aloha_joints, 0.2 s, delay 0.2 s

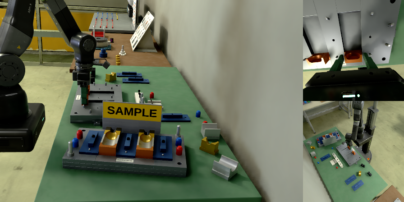R joints -35 27 123 0 30 35, 331 109 914, 0 0 -100, 0 -100 0, 62. Torso joints 487. Base. Camera 423 -1146 1412, 13 92 -37, 99 -12 6
[-0.608, 0.463, 2.154, -0.006, 0.527, 0.617, 0.56, 0.487, 0.000, 0.000, 0.000]

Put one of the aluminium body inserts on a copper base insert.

[-0.504, 0.366, 2.040, -0.005, 0.738, 0.512, 0.62, 0.487, 0.000, 0.000, 0.000]
